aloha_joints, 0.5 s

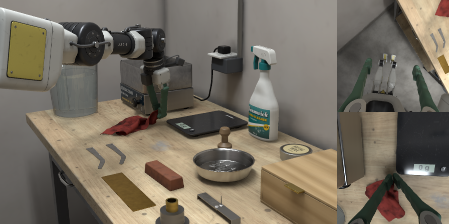R joints 100 10 2 15 -6 -78 30, 838 -426 940, 17 -3 -98, -56 -82 -7, 1. L joints 162 -1 -104 100 -66 43 -165, 433 -28 1208, 0 0 -100, 0 -100 0, 124. Torso joints 466. Camera -558 -918 1392, 91 30 -29, 31 -95 -3
[2.836, -0.015, -1.812, 1.746, -1.153, 0.742, -2.888, 1.00, 1.739, 0.181, 0.034, 0.266, -0.103, -1.367, 0.525, 0.01, 0.466]

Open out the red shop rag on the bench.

[2.836, -0.016, -1.812, 1.746, -1.153, 0.742, -2.889, 1.00, 1.737, 0.181, 0.034, 0.269, -0.104, -1.368, 0.526, 0.00, 0.466]
